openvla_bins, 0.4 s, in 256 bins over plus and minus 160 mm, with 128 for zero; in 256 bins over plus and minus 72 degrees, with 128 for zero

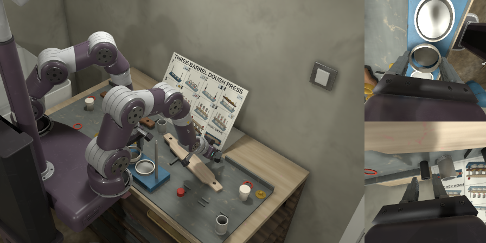R 131 124 1632, 48 24 84, -69 -49 53, 36. L -203 125 1620, -4 76 65, -69 45 -57, 76. Base. Camera 1226, 4 -76 -65

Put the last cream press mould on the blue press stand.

128 132 131 128 128 128 99 127 131 129 128 128 128 195 128 128 128
